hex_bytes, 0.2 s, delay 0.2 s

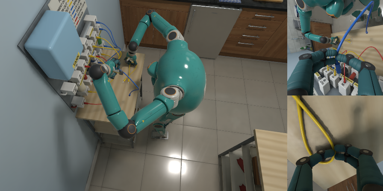R -116 1250 1005, -15 98 9, -85 -18 50, 0, tips 0 -10 130, 12 6 132, -12 5 131. L -152 831 642, 25 71 66, -25 70 -67, 0, tips 0 11 130, 12 -4 131, -12 -5 131. Base. Camera 2109, 0 88 48, 100 0 0

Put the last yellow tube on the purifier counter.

800800800800800800E498008008008008117FF80080E7FC800800800800800800FFF800800800800800800800800800800800800
